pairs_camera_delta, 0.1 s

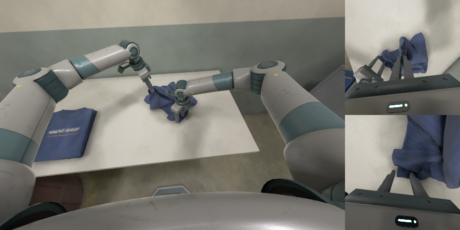R 48 20 850, 0 57 82, 62 -65 45, 53. L -126 -154 784, 25 52 81, -48 -66 58, 8. Base. Head -5 55. Camera 1559, 0 -57 -82

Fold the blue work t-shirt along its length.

R: position x=+0 y=+7 z=+11 rotation rx=+0.2 ry=-0.2 rz=-0.4 | L: position x=+0 y=+0 z=+0 grip=+1 | base forward=+0 left=+0 turn_left=+0.0 | head pan=-0.1 tilt=-0.1
